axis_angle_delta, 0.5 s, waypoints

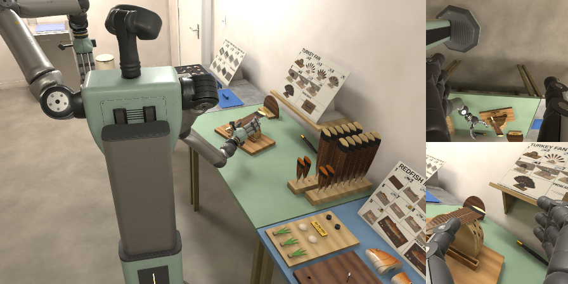R 522 -567 198, 72 -66 21, -67 -60 44, 101, tips 0 -60 145, 23 59 147, 0 60 147, -23 59 147. L 479 201 563, 0 0 -100, 99 16 -1, 126, tips 0 76 145, 23 -74 147, 0 -74 147, -23 -74 147. Base. Camera -1021 -43 1120, 82 -18 -54, -20 -98 1

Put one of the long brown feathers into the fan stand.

right position: 0.2 -0.9 -1.3; rotation: -0.77 0.36 0.52 19.3; gripper: 8.3; thumb: 0.0 1.0 0.0; index: 0.0 -1.0 0.0; middle: 0.0 -0.9 0.0; ring: 0.0 -1.0 0.0
left position: 0.0 0.0 0.0; rotation: 0.78 -0.61 0.17 0.1
base: 0.0 0.0 0.0
